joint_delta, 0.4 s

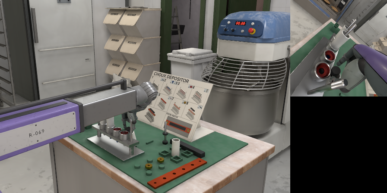R joints -5 90 225 40 -84 -83, 750 181 1016, 1 5 -100, 8 100 5, 17, tips 15 22 122, 15 72 123, 6 36 86, -9 32 78, -18 32 70. Torso joints 712. Base. Camera -36 -784 1550, 65 70 -30, 74 -68 0

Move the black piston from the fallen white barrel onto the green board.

R500498501500498496495t500503500i500495500m500500500r500499499l501500500 B500500500
